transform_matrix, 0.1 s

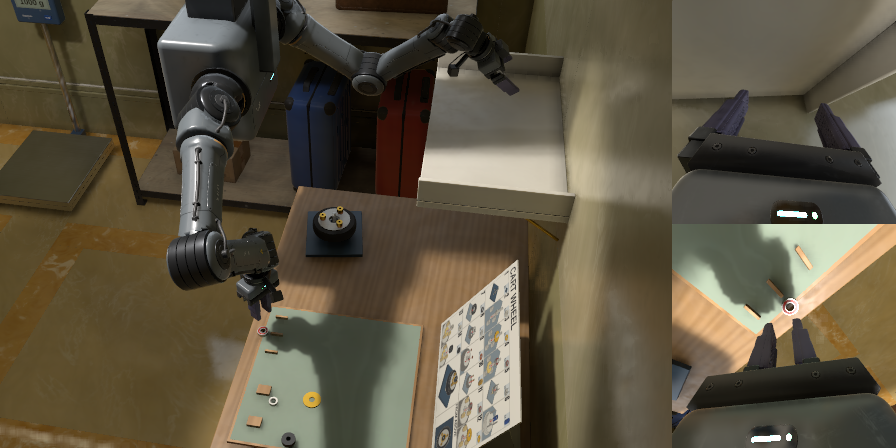R 119 -310 74, -1 0 -100, -54 -84 1, 25. L 662 243 462, 59 38 -71, -22 93 31, 94. Base. Camera 529 -1406 1459, -14 71 -69, 98 18 -2
right matrix: 0.842 -0.540 -0.007 0.119 -0.540 -0.842 -0.004 -0.310 -0.004 0.007 -1.000 0.074; gripper: 0.025
left matrix: -0.775 -0.217 0.594 0.662 0.031 0.925 0.378 0.243 -0.631 0.311 -0.710 0.462; gripper: 0.094
base: 0.000 0.000 0.000

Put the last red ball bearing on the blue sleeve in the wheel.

right matrix: 0.852 -0.524 -0.001 0.115 -0.524 -0.852 0.002 -0.321 -0.002 -0.001 -1.000 0.073
left matrix: -0.775 -0.217 0.593 0.662 0.031 0.925 0.379 0.243 -0.631 0.312 -0.710 0.462
